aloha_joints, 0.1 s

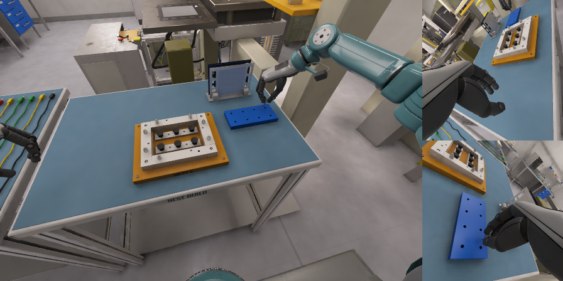R joints 89 50 -76 61 113 -68 -57, 614 -333 67, 1 2 -100, 49 87 2, 3, tips 15 37 125, 24 56 125, 6 54 125. L joints 119 85 -103 118 103 -56 -14, 451 320 136, 2 -3 -100, -70 71 -4, 29, tips 15 -25 124, 23 -69 125, 6 -69 126. Torso joints 254. Base. Head -14 50. Camera 165 -19 444, 62 -15 -77, -24 -97 0
[2.078, 1.483, -1.803, 2.064, 1.804, -0.980, -0.250, 0.30, 0.015, -0.025, 0.124, 0.023, -0.069, 0.125, 0.006, -0.069, 0.126, 1.554, 0.874, -1.332, 1.058, 1.964, -1.188, -0.990, 0.04, 0.015, 0.037, 0.125, 0.024, 0.056, 0.125, 0.006, 0.054, 0.125, 0.254, 0.000, 0.000, 0.000, -0.243, 0.871]

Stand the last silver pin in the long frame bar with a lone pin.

[2.077, 1.482, -1.804, 2.064, 1.804, -0.978, -0.250, 0.31, 0.015, -0.025, 0.124, 0.024, -0.069, 0.126, 0.006, -0.069, 0.126, 1.579, 0.925, -1.351, 1.306, 1.919, -1.144, -0.814, 0.00, 0.016, 0.046, 0.122, 0.023, 0.052, 0.124, 0.006, 0.051, 0.123, 0.255, 0.000, 0.000, 0.000, -0.243, 0.871]
